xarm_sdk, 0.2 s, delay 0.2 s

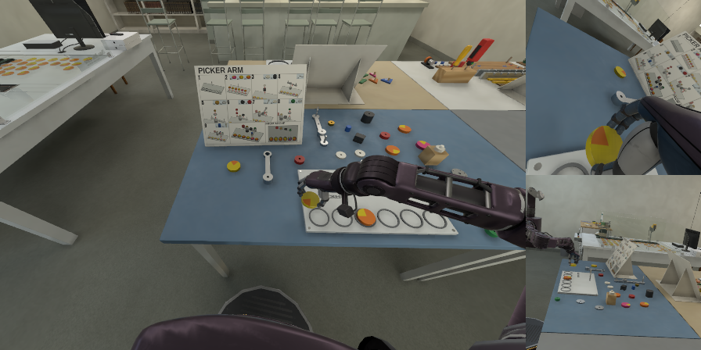R 415 -72 77, 0 0 -100, 54 84 1, 45, tips 13 10 104, 20 67 105, 5 67 105, -8 35 47, -18 35 44. Base. Camera 126 12 512, 62 12 -78, 19 -98 0
arm.set_servo_cartesian([415.0, -71.9, 76.6, 179.7, 0.0, 147.4])
arm.set_gripper_position(470)
arm.move_thumb(12.8, 9.8, 104.4)
arm.move_index(20.2, 66.8, 105.4)
arm.move_middle(5.2, 67.1, 105.2)
arm.move_ring(-8.4, 34.9, 47.3)
arm.move_little(-18.4, 34.6, 43.5)
base.move(0.0, 0.0, 0.0)

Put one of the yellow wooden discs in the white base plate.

arm.set_servo_cartesian([405.8, -164.2, 62.1, 179.9, -0.4, 142.6])
arm.set_gripper_position(316)
arm.move_thumb(13.5, 28.0, 101.6)
arm.move_index(19.1, 56.8, 104.2)
arm.move_middle(5.2, 58.1, 103.2)
arm.move_ring(-8.5, 35.0, 47.1)
arm.move_little(-18.1, 34.6, 43.5)
